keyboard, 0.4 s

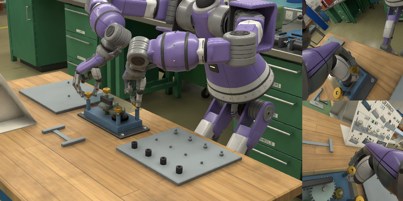R -209 569 1624, 0 100 0, -100 0 -6, 23, tips 13 27 124, 24 65 125, 6 64 125, -10 44 55. L -40 568 1537, -1 100 -1, 23 0 -97, 22, tips 14 -27 125, 24 -64 126, 6 -64 125, -10 -42 56. Base. Camera 662, 0 34 94, 100 -1 0

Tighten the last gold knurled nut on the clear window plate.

R> w1 q41 z10 thumb 0 -5 0 index 0 4 0 middle 0 8 0 ring 0 -1 5 L> d1 f1 q41 z12 thumb 1 4 0 index 0 -5 0 middle 0 -6 0 ring 0 1 5
